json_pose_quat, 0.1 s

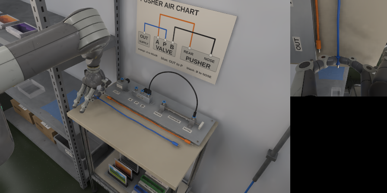R 562 247 27, -2 -1 -100, -95 -31 2, 4, tips 0 -16 156, 30 126 155, 0 11 159, -30 121 160. Camera 207 -579 752, 50 60 -63, 79 -61 5
{"arm": {"position": [0.562, 0.247, 0.027], "rotation": [0.010, 0.809, -0.588, -0.006], "gripper": 0.004, "thumb": [0.000, -0.016, 0.156], "index": [0.030, 0.126, 0.155], "middle": [0.000, 0.011, 0.159], "ring": [-0.030, 0.121, 0.160]}}

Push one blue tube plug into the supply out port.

{"arm": {"position": [0.543, 0.241, 0.065], "rotation": [0.008, 0.824, -0.567, 0.011], "gripper": 0.000, "thumb": [0.000, -0.004, 0.149], "middle": [0.000, -0.011, 0.145]}}
